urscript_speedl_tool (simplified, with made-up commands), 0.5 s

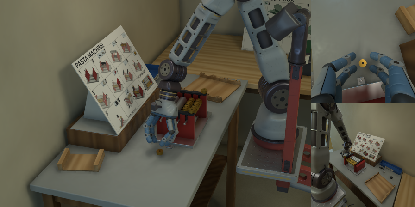R -32 916 1468, -24 90 -38, -86 -1 52, 32, tips 18 -24 146, 18 24 146, -18 24 147, -18 -24 147. Base. Camera 976, -2 46 89, 100 5 0

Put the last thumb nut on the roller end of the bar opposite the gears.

speedl(in_tool([-0.006, 0.001, 0.010, -0.01, 0.02, 0.00]), a=5)
rq_move(191)
set_thumb([0.000, 0.000, 0.000])
set_index([0.000, 0.000, 0.000])
set_middle([0.000, 0.000, 0.000])
set_ring([0.000, 0.000, 0.000])
set_base([0.000, 0.000, 0.000])
